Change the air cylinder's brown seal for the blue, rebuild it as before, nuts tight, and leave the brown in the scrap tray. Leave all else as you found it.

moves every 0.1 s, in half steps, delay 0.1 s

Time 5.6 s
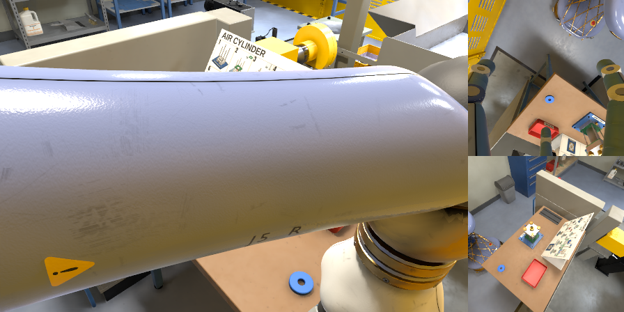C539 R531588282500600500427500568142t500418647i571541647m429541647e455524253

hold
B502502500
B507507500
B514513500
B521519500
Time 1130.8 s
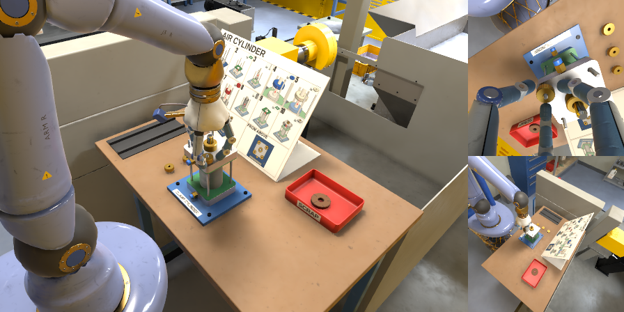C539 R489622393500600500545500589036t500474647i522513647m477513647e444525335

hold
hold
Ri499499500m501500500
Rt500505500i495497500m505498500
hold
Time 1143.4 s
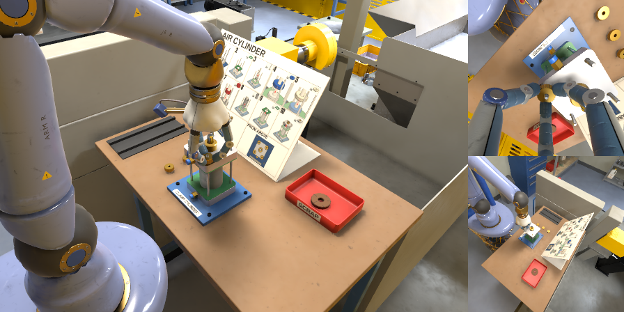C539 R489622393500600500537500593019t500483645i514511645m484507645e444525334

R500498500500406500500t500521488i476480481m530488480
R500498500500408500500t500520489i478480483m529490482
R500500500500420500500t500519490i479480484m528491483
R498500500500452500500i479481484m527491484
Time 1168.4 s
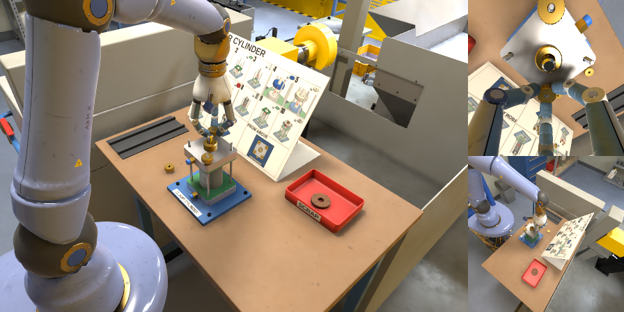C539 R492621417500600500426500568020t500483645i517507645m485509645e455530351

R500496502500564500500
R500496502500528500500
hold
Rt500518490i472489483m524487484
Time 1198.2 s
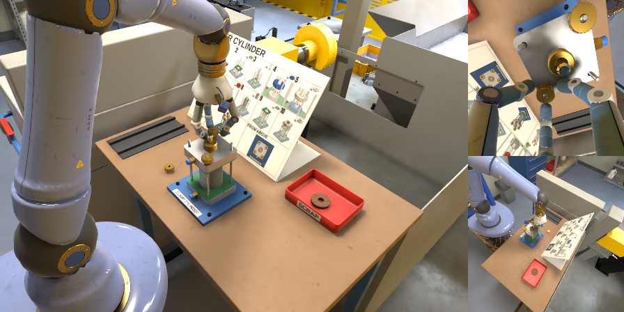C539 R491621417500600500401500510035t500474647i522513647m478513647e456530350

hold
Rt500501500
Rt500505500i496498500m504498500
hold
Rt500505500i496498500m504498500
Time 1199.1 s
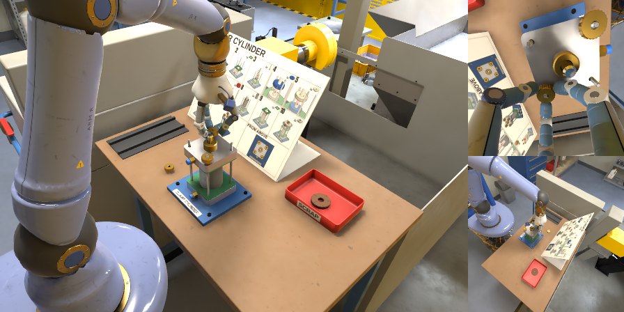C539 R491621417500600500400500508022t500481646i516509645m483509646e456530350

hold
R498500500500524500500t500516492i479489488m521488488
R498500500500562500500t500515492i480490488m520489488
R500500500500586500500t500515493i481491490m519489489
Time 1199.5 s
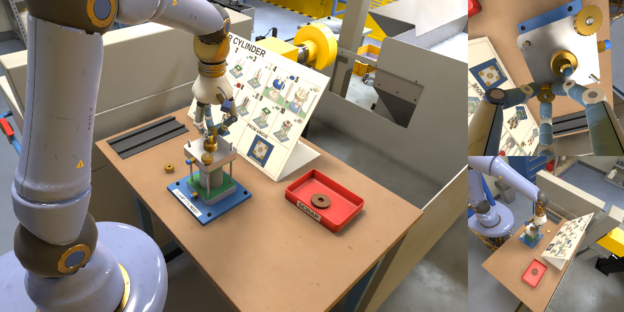C539 R491621417500600500404500529020t500482646i516508645m484509645e456530350

R500500500500594500500t500516492i480490488m520489488
R500500500500592500500t500518491i478489487m522487486
R500502500500590500500
R500502500500566500500
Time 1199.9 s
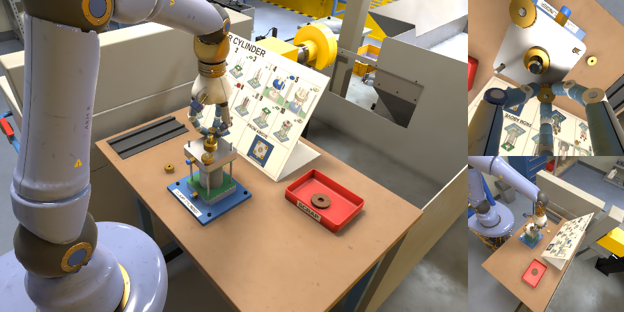C539 R491621417500600500446500584020t500483645i516508645m484509645e455530351

R500500500500528500500t500516491m521488487
Rt500516492i479490488
hold
hold
hold
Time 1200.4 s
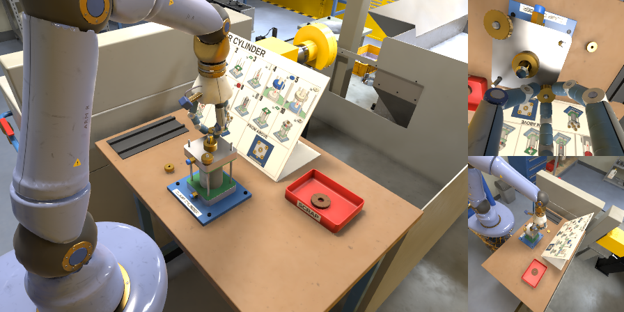C539 R491621417500600500457500590022t500482646i517509645m483510646e454530351

R500502500
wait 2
Rt500511495i485493492m515492492
Rt500503499i495498498m505497498
Rt500499500i501500500m499500500
Rt500499500i501500500m499501500
Rt500498500i501501500m499501500
R502502500t500498500i502501500m498501500
Rt500497500i503502500m497502500
Rm498501500
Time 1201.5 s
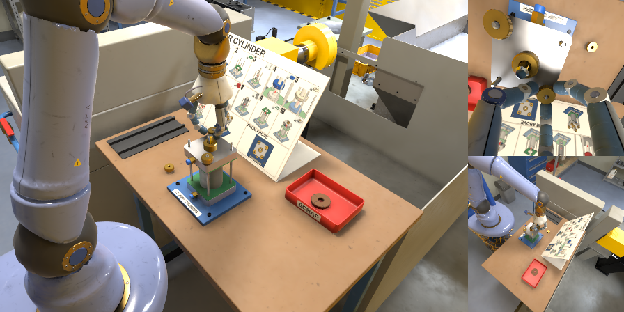C539 R491622417500600500457500590027t500479646i519510646m481511646e454530351

Rt500498500i501501500
Rt500498500i501501500m499501500
R500500500500492500500t500498500m498501500
R500500500500458500500t500498501i501501501m498501501
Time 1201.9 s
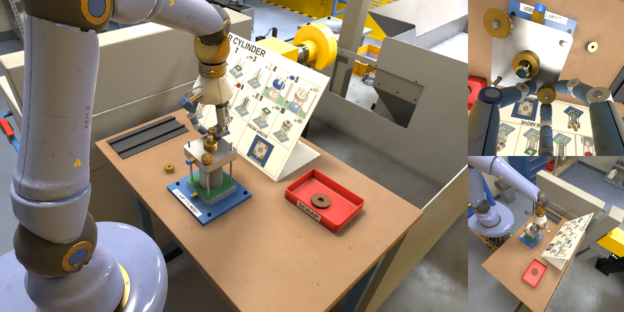C539 R491622417500600500455500589032t500476646i521512646m479512646e455530351

R498500498500424500500i501501501
R498500498500410500500
R500498500500406500500
R500498502500408500500
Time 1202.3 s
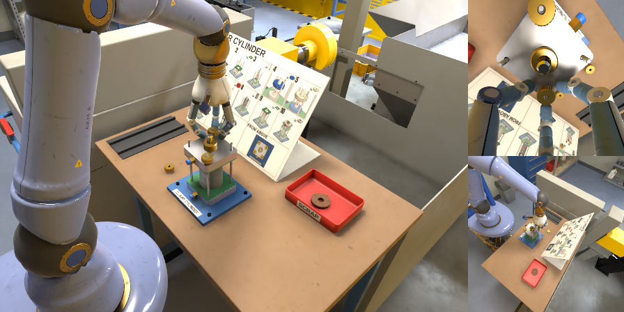C539 R491622417500600500410500544035t500475647i522512647m478513647e456530350

R500500500500420500500
R500500498500454500500
R500500500500484500500
hold
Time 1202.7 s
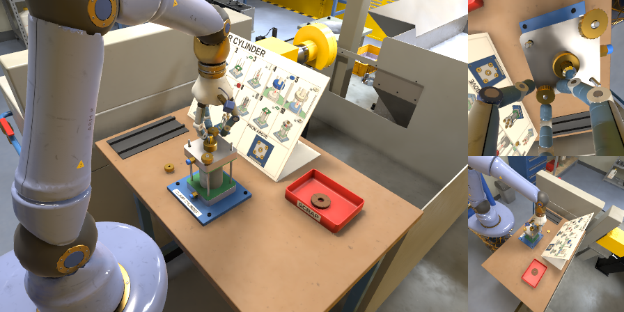C539 R491622417500600500400500507035t500475647i522512647m478513647e456530350

hold
Rt500504500i497498500m503498500
Rt500506500i496498500m505497500
Ri495498500
Rt500505498i494497498m506496498
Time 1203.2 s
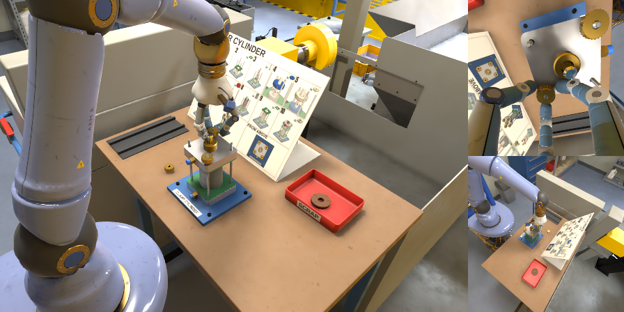C539 R491622417500600500400500507028t500479647i519511647m481511647e456530350

Rt500515493i482490490m518490490
Rt500501500i499499500m501499500
Rt500504499i497498499m504498499
Rt500509496i490494495m511493495
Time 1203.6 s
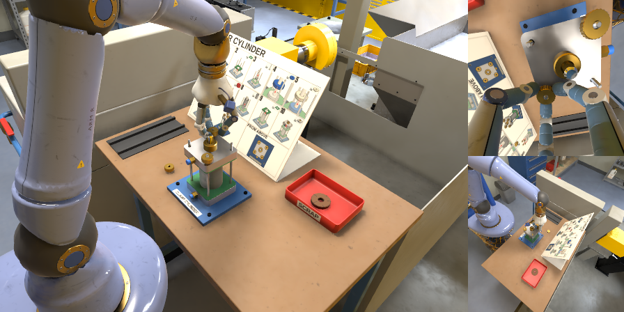C539 R491622417500600500400500507023t500480647i516510646m483510646e456530350

R500500500500510500500t500515493i483490491m518490490
R498500498500542500500t500512494i486492492m514492492
R498498498500574500500t500510496i488493494m512492494
R498498500500592500500t500509496i490495495m510492494
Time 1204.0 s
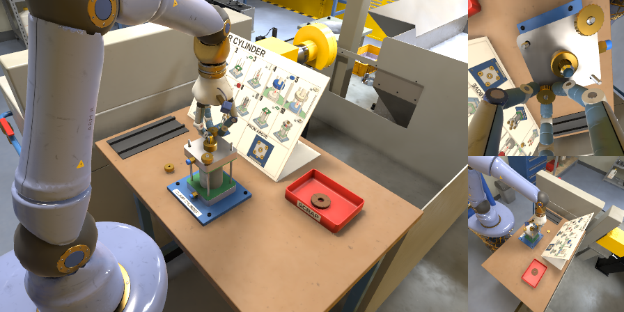C539 R491622417500600500404500529021t500481646i516508645m484510646e456530350

R500498500500596500500
R500498500500592500500i491496496m509492495
R500498500500580500500t500508497
R500496498500548500500
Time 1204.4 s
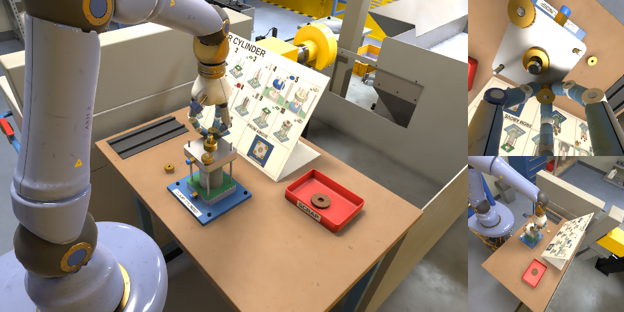C539 R491622417500600500445500584021t500481646i516509646m484510646e455530351

hold
Ri491497496m508492495
Rt500507497i492497497m507493496
Rt500504498i495498498m505495497
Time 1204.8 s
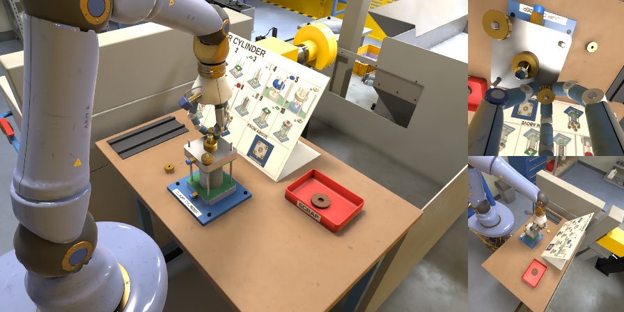C539 R491622417500600500457500590022t500481646i516509646m483510646e454530351

R500498500t500501499i499499499m502499499
Rt500499500i501500500m500501500
Rt500499500i501500500m499501500
Rt500498500i501501500m499501500
Rt500498500i502501500m498501500
Rt500495500i504502500m496502500
Ri504502500m496501500
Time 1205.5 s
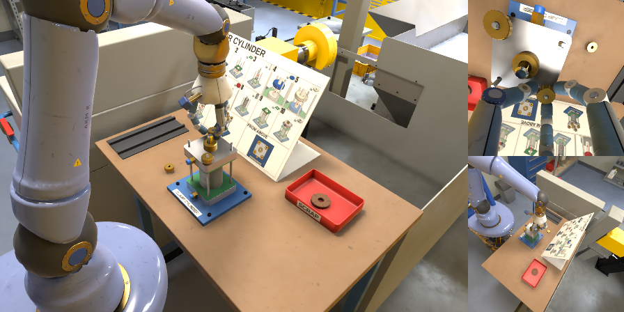C539 R491621417500600500457500590028t500478647i518511646m481512647e454530351

hold
Ri502501500
R500500500500492500500
R500500500500458500500e496500504
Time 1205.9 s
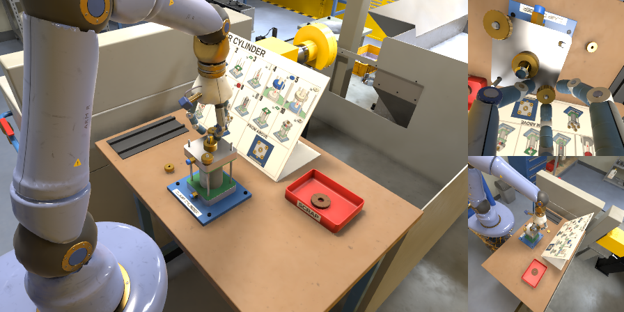C539 R491621417500600500456500590035t500474647i522512646m478513647e454530351

R500500500500424500500
R500498502500410500500
R500498500500406500500
R500500498500408500500
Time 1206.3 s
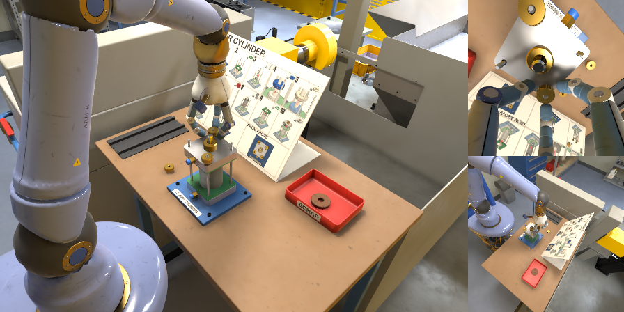C539 R491621417500600500415500552035t500474647i522513646m478513647e455530351

R500500498500420500500
R500500500500452500500
hold
hold
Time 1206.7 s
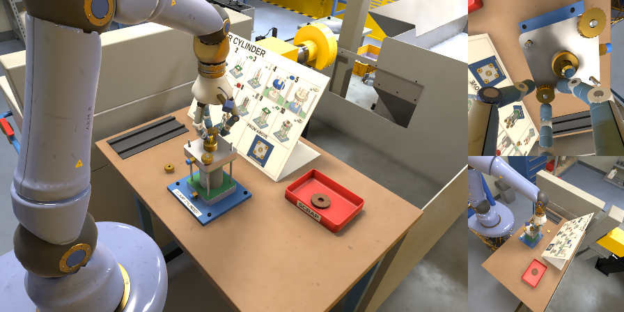C539 R491621417500600500400500507035t500474647i522513646m478513647e455530350

Rt500501500m501499500
Rt500505500i496498500m505497500
hold
Rt500505500i496498500m505497500
Rt500502499i498499499m502499499
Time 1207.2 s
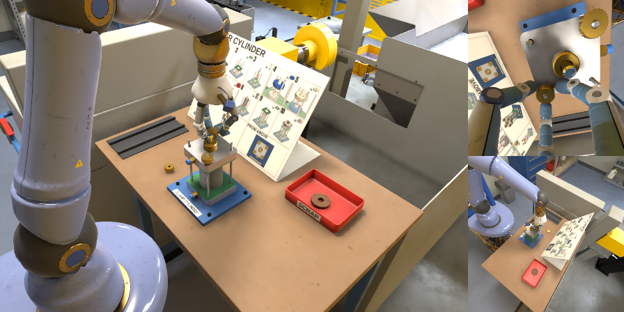C539 R491621417500600500400500508027t500479647i519511646m482511647e455530350

Rt500510496i488493495m513493494
Rt500516492i481489489m521488488
R500500498500524500500t500510496i489494495m513492493
R500500498500562500500t500511495i488494494m514491492
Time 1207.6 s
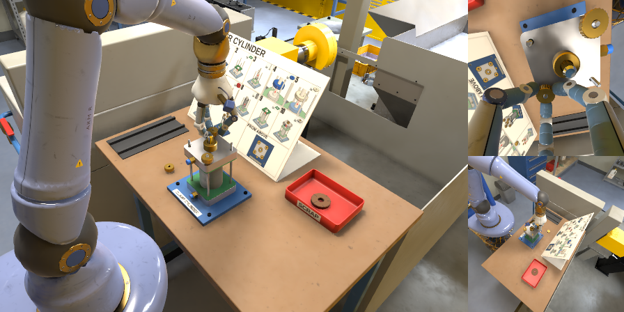C539 R491622417500600500401500510021t500481646i516509645m484510646e455530350

R500498498500586500500t500512495i487493493m515490491
R500498498500594500500t500513494i485492492m517489490
R500498498500592500500t500514493i483491490m519488488
R500500498500590500500t500515492i482490489m520487487
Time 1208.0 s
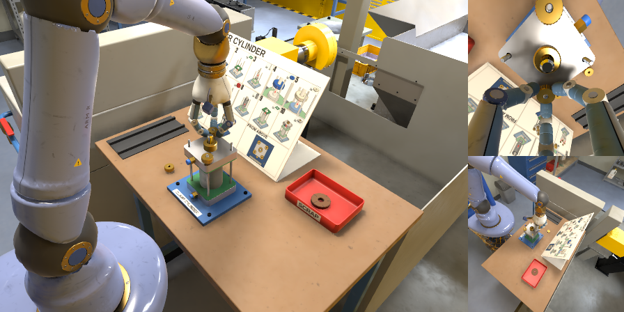C539 R491622417500600500426500568021t500482646i516509645m484510646e454530351

R500500498500566500500i481490489m521487487
R500498500500528500500t500515493m520487487
Ri480490488m521486486
Rt500513494i483491491m518488489
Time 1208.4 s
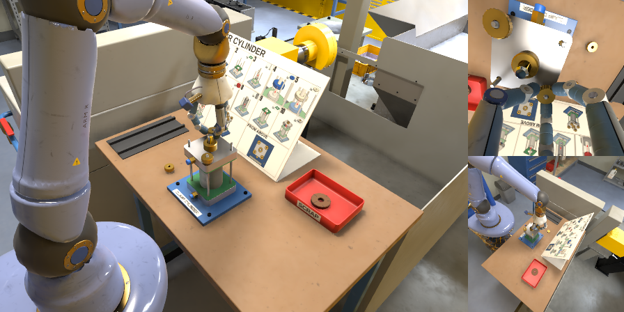C539 R491622417500600500457500590020t500482645i516509645m484510646e454530351

Rt500510495i486494493m515490491
Ri487494493
hold
R500498498
Rt500511495i486493492
hold
Rt500513494i483492491m518488489
Rt500515493i481490489m521487487
Rt500512495i485493492m516490491
Rt500503499i496498498m505497498
Rt500499500i501500500m499500500
Rt500498500i501501500m499500500
Rt500498500i501501500m499500500
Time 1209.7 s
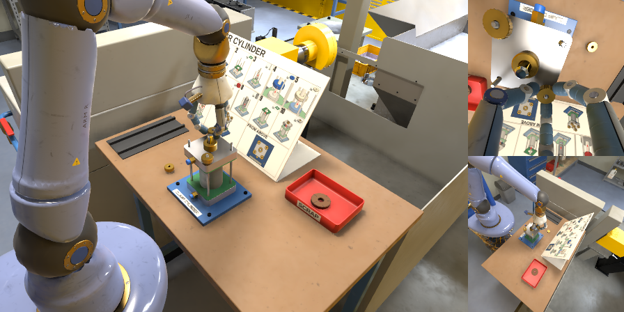C539 R491621417500600500457500590024t500481646i517510645m482511647e454530351

Rt500497500i502501500m498501500
Rt500497500i503501500m497501500
Ri502501500
Rt500498500m497501500
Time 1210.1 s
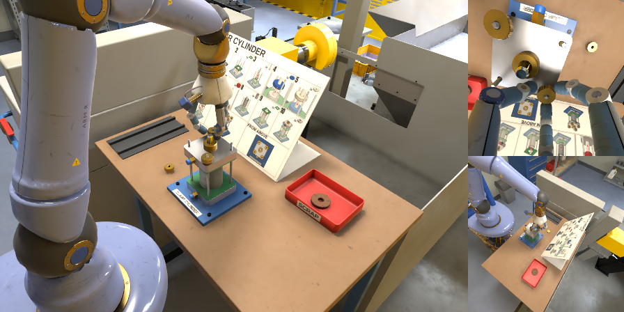C539 R491621417500600500457500590031t500477646i520511645m479512647e454530351

Rt500498501i502501501
R500498500500492500500
R500500500500458500500t500498500i502501501m499501500
R500500500500424500500
R500500500500410500500
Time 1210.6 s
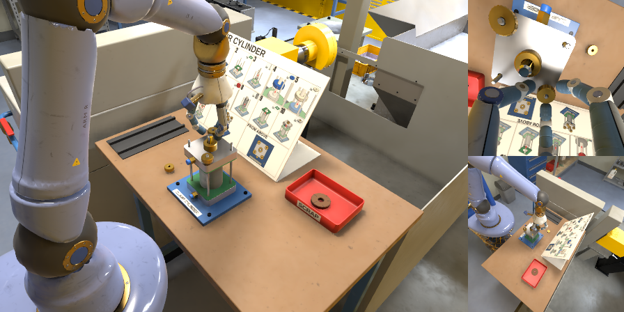C539 R491621417500600500438500579035t500475647i522512646m478513647e454530351

R500500500500406500500
R500500500500408500500
R500500500500420500500
R500500500500452500500
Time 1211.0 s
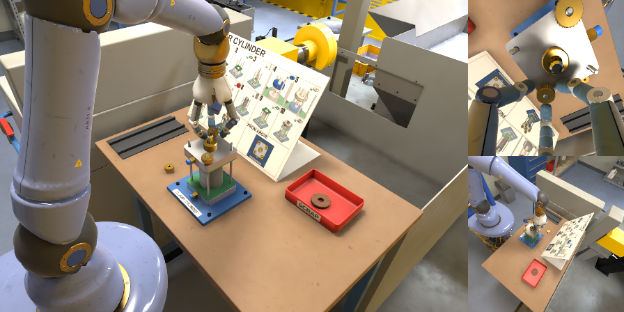C539 R491622417500600500402500521036t500474646i522512647m477513647e456530350

hold
hold
Ri499500500m501499500
Rt500504500i496498500m505497500
hold
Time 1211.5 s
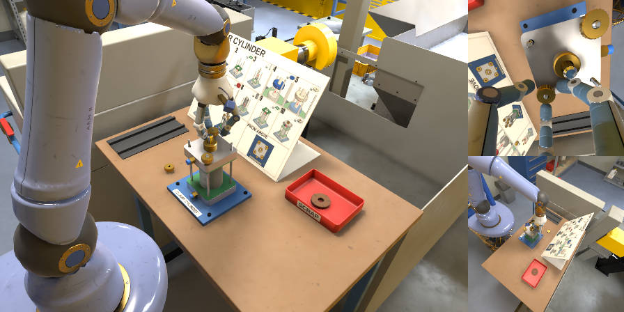C539 R491622417500600500400500508035t500474646i522512647m478513647e456530350

Rt500504500i496498500m505497500
Ri499500500m501499500
Rt500510496i487492493m513492493
Rt500520490i474485484m526485483
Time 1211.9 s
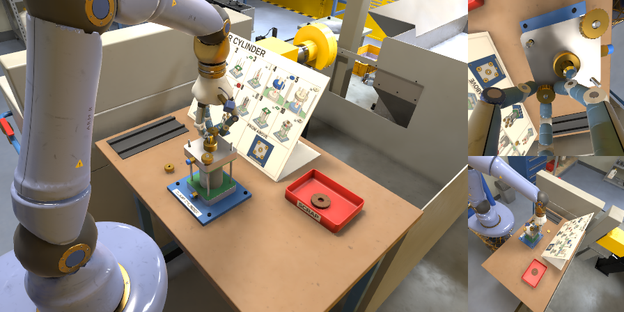C539 R491622417500600500400500508023t500480646i517510646m483509646e456530350

R500498500t500520489i473485482m527485481
Rt500518490i476486484m525486483
R500496500500524500500
R500496498500560500500t500519490i476485483m525486483
R500496498500584500500t500520490i474484482m526485482
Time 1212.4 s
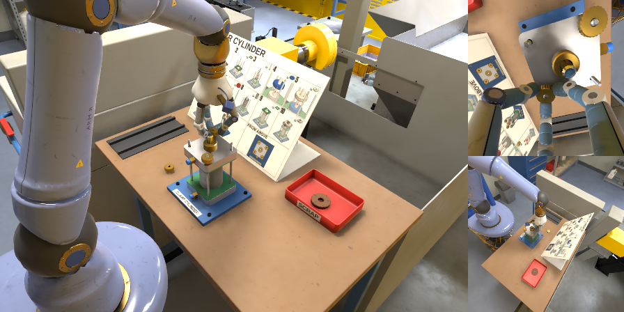C539 R491622417500600500402500521020t500481645i515509645m485508645e455530350

R500496498500594500500t500522488i472483479m529484479
R500496498500594500500m528484479
R500496498500590500500t500521488i473483480m528484480
R500496498500566500500
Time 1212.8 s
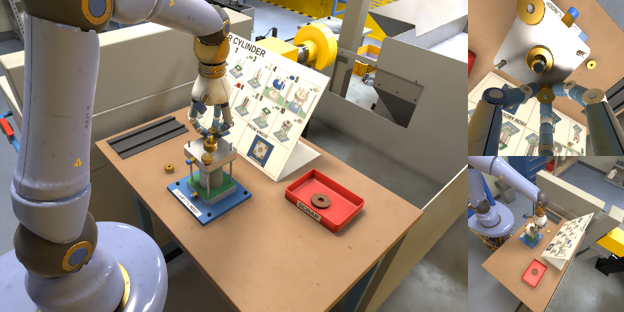C539 R491622417500600500439500579020t500482645i515509645m485509645e454530351

R500496498500530500500t500520489i474483481m527484481
hold
hold
Rt500514493i481488488m519489488
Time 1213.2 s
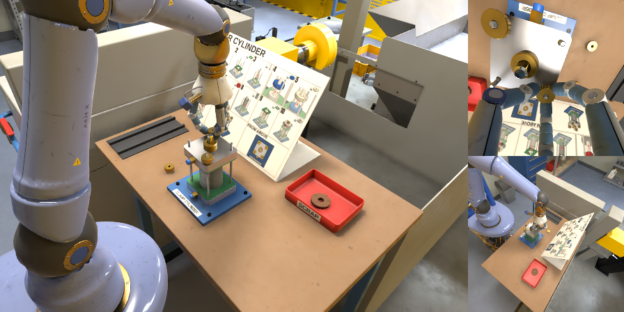C539 R491622417500600500458500591021t500481645i516509646m485509646e454530351

Rt500504498i494496497m506496497
Rt500499500i501500500m499500500
Rt500499500i501501500m499500500
Rt500498500i501501500m499501500
Rt500498500i501501500m499501500
Rt500497500i502501499m498501499
Rt500499500
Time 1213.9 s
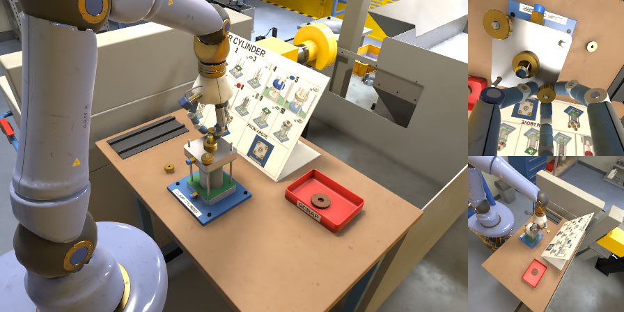C539 R491621417500600500457500590027t500478645i518511646m482511646e454530351

hold
Rt500499501i502501501m497501501
R500500500500490500500t500498501i503501501m497502501
R500500500500458500500t500497501
R500498500500424500500
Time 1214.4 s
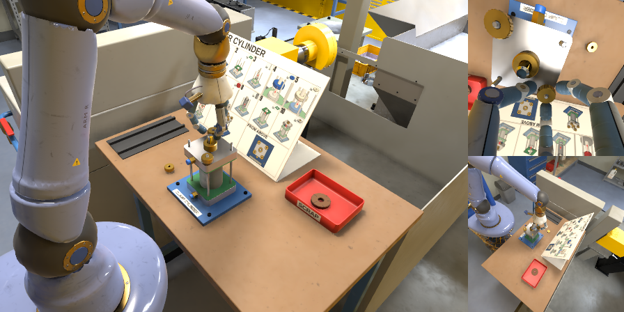C539 R491621417500600500451500587033t500476646i521513646m479512646e454530351

R500498500500408500500
R500500500500406500500
R500500500500408500500
R500500498500420500500
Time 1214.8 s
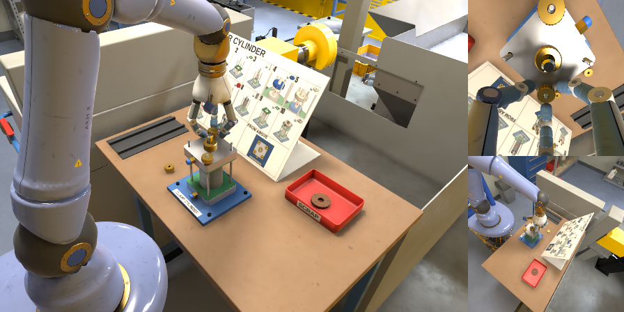C539 R491621417500600500407500536035t500475646i522513646m478513646e456530350

R500500498500454500500
hold
R500500500500498500500
hold
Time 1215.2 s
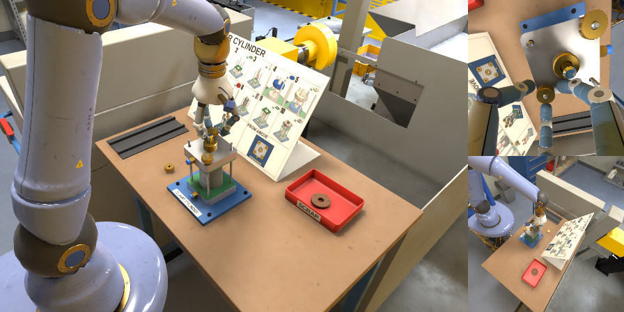C539 R491621417500600500400500508035t500474646i522513646m478513646e456530350

hold
Rt500503500i498499500m502498500
Rt500505500i497498500m504498500
hold
Rt500504500i497498500m504498500
Ri497498500
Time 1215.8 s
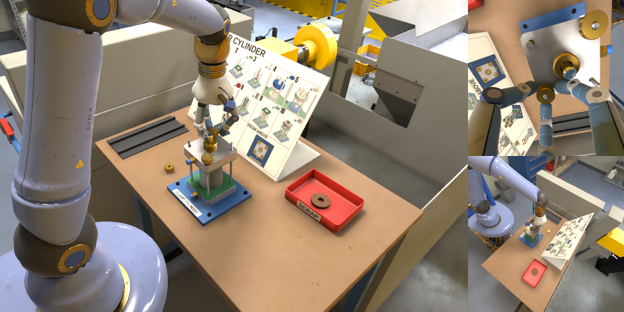C539 R491621417500600500400500508027t500479646i519511646m481511646e456530350

Rt500511495i487493494m513492493
Rt500520489i477487485m524486484
Rt500516492i482490489m521488487
R500498500500508500500t500516492i483490489m520487487
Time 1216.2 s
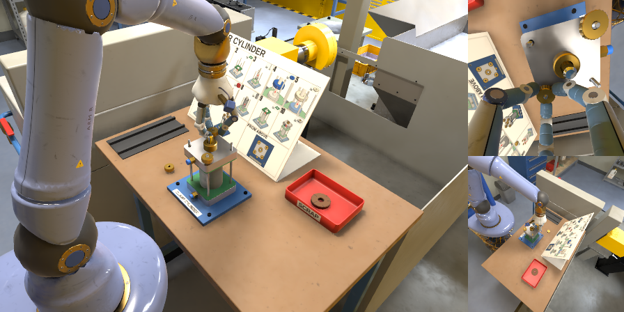C539 R492622417500600500400500508020t500482645i515509644m484510645e456530350

R500496500500542500500i483490490m520487488
R500496500500576500500
R500498500500592500500t500516492i481490489m520485487
R500498500500594500500t500519490i478489486m522484484
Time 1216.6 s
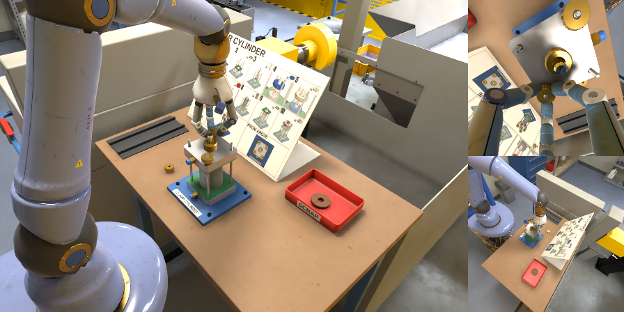C539 R491622417500600500411500546020t500482645i516508645m485511645e455530351

R500498500500592500500t500520488i476488484m524482482
R500498500500580500500t500521488i475488483m525482481
R500496500500546500500i475488484m524482482
R500496500500516500500t500522488i474487483m526481481
